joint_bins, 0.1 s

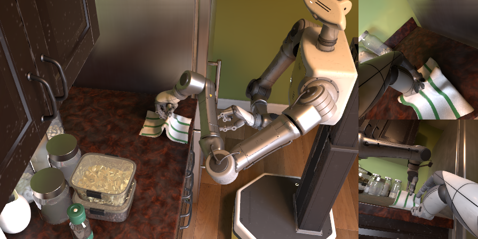R joints 23 10 -88 109 -77 -92 100, 412 104 962, 86 27 -43, 49 -22 85, 15, tips 15 29 134, 16 73 136, 7 47 80, -11 43 71. L joints 51 38 -47 120 36 -95 62, 631 106 992, -1 -1 -100, -99 14 1, 0, tips 17 -40 134, 25 -53 135, 6 -52 135, -11 -51 132. Torso joints 732. Camera 415 1296 2099, 10 -72 -69, -99 -14 1

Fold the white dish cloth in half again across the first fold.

128 128 128 128 128 128 128 38 128 128 128 128 128 128 128 128 128 128 128 128 133 132 130 136 139 120 135 0 128 128 128 128 128 128 128 128 128 128 128 128 128
